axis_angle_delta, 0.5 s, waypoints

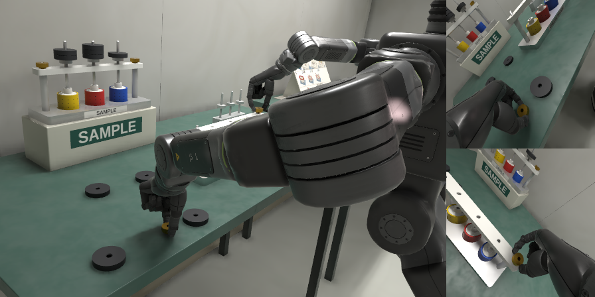R 466 -126 1003, 1 0 -100, 96 29 0, 3, tips -1 34 124, 30 58 124, 7 45 70, -10 42 62, -22 41 56. L 328 391 867, 0 0 -100, -87 49 0, 12, tips 15 -28 124, 15 -65 125, 7 -45 63, -10 -43 56, -22 -42 51. Base. Camera -119 847 1272, 55 -76 -35, -79 -61 9

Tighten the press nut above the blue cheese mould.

right position: 0.0 0.0 0.1; rotation: -0.93 -0.36 0.00 0.8; gripper: 0.0; thumb: 1.2 0.5 -0.1; index: -0.8 -0.5 -0.2; middle: 0.0 0.0 -0.1; ring: 0.0 0.0 0.0; little: 0.0 0.0 0.0
left position: 0.0 0.0 0.0; gripper: 0.0; thumb: 0.1 -1.3 -0.4; index: 0.2 1.2 -0.3; ring: 0.0 0.0 0.0; little: 0.1 0.0 0.0
base: 0.0 0.0 0.0
